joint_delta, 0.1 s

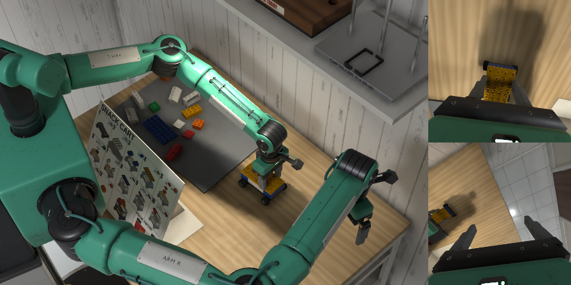R joints 97 55 -93 83 -87 92 -152, 654 -413 321, 0 0 -100, 0 -100 0, 110. L joints 81 0 -108 63 90 -69 -7, 637 -70 74, 0 0 -100, -95 -32 0, 57. Torso joints 728. Base. Camera 116 -1002 1580, 22 59 -78, 90 -42 -6

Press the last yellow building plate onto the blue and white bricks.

R501501500501500500501500 L502501502502502495500490 B500500500
